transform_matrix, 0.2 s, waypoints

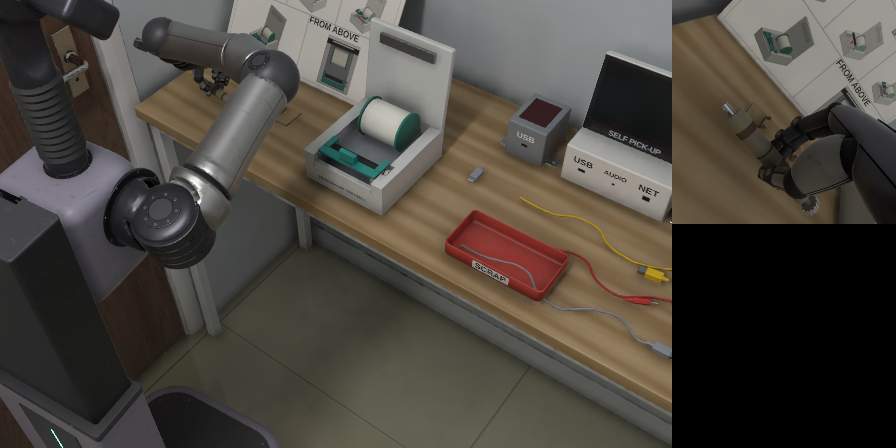R 503 122 93, 0 0 -100, 98 -21 0, 12, tips 13 26 104, 19 51 105, 6 51 105, -8 35 48. Base. Camera -464 -795 1095, 56 38 -74, 51 -86 -5
matrix: 0.209 0.978 0.000 0.503 0.978 -0.209 -0.001 0.122 -0.001 0.000 -1.000 0.093; gripper: 0.012; thumb: 0.013 0.026 0.104; index: 0.019 0.051 0.105; middle: 0.006 0.051 0.105; ring: -0.008 0.035 0.048
base: 0.000 0.000 0.000

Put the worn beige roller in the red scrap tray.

matrix: 0.200 0.980 -0.002 0.500 0.980 -0.200 -0.010 0.072 -0.010 0.001 -1.000 0.129; gripper: 0.000; thumb: 0.015 0.048 0.095; index: 0.018 0.040 0.101; middle: 0.005 0.039 0.100; ring: -0.008 0.036 0.047
